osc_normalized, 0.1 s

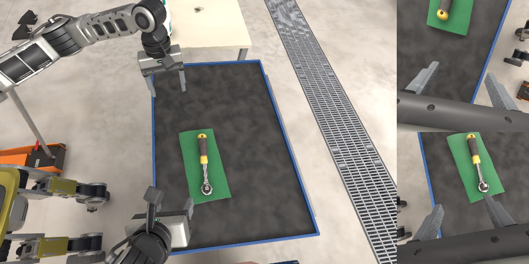R 565 -84 133, 25 54 -80, 96 -6 26, 70. L 570 247 147, 11 -23 -97, -99 -9 -9, 80. Camera 592 -163 648, 9 46 -89, 99 -11 4

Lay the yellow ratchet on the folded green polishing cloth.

[-0.035, -0.042, 0.019, 0.000, 0.000, 0.000, -0.26, 0.000, 0.002, 0.000, 0.000, 0.000, 0.000, -0.45]
